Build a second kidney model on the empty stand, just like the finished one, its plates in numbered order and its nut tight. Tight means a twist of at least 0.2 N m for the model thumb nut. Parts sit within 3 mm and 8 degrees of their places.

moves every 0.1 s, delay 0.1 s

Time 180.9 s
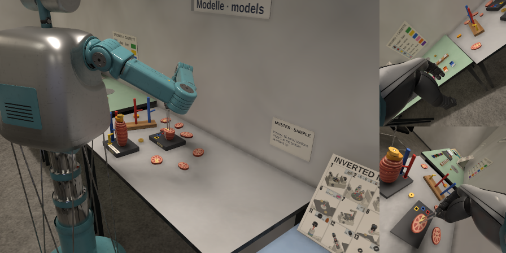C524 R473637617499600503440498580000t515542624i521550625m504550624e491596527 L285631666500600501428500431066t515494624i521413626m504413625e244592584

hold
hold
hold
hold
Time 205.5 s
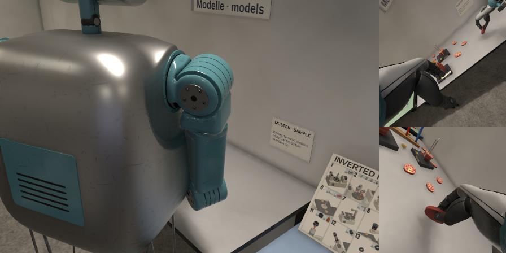C524 R490666517506599514541485590004t516535625i521553626m505555625e505617419 L373616539500600501422500437066t515494624i521413626m504413625e329585461

B502537452
B503542446
B503547441
B503551436
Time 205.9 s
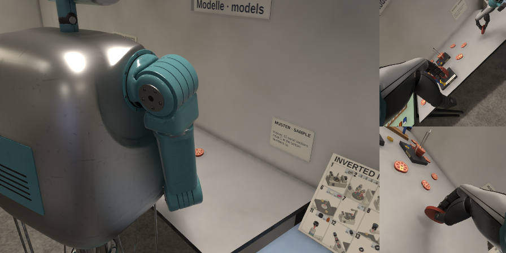C524 R490666517508599513555485582004t516535625i521553626m505555625e488617418 L378616558500600501413500450066t515494624i521413626m504413625e322585488

B504554432
B504557428
B504559424
B505561422
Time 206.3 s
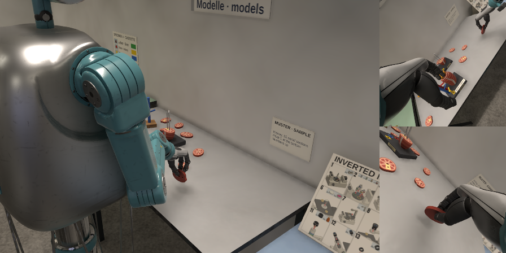C524 R489666517511599511572485568004t516535625i521553626m505555625e466617421 L389616582500600501404500471066t515494624i521413626m504413625e319585526

B506563420
B505564419
B505564419
B505563419
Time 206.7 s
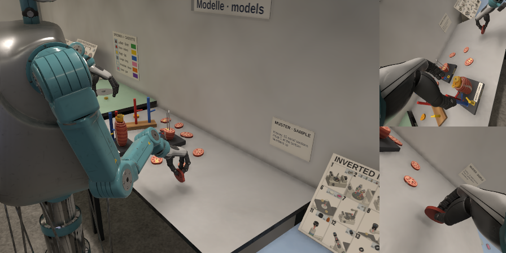C524 R489666518513599508587485547004t516535625i521553626m505555625e443617431 L408616606500600501400500496066t515494624i521413626m504413625e327585569

B505562420
B505561422
B505559425
B505557428
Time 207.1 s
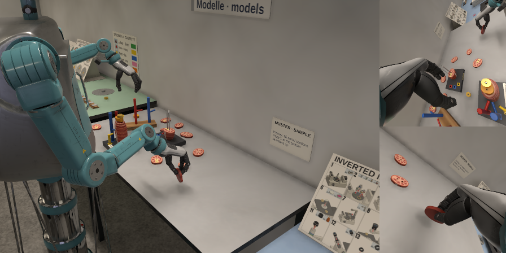C524 R489666518514599504596485525004t516535624i521553626m505555625e423617445 L432616624500600500402500520066t515494624i521413626m504413625e344585607

B504553432
B503549437
B502546442
B502542447
